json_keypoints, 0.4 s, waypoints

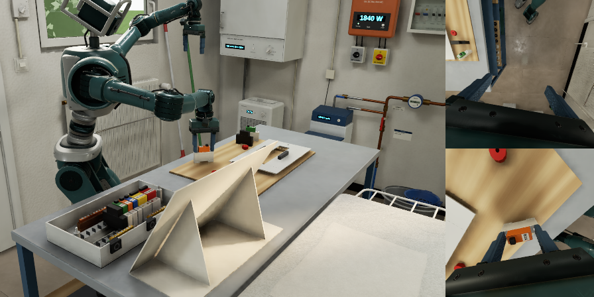R 443 -153 64, 0 0 -100, -99 -16 0, 59. L 446 343 392, 0 0 -100, -57 82 0, 110. Base. Camera 249 -1694 624, 16 93 -34, 99 -16 4
{"right": {"points": [442.8, -153.7, 184.0, 482.1, -147.2, 64.0, 403.7, -159.8, 64.0]}, "left": {"points": [446.5, 343.1, 511.9, 409.2, 396.0, 391.8, 483.7, 289.5, 392.1]}, "base": [0.0, 0.0, 0.000]}

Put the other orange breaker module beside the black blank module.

{"right": {"points": [442.8, -153.8, 183.9, 468.7, -149.3, 63.9, 417.3, -157.6, 63.8]}, "left": {"points": [446.9, 343.2, 511.7, 409.5, 396.0, 391.5, 484.1, 289.5, 391.9]}, "base": [0.1, 0.1, 0.000]}
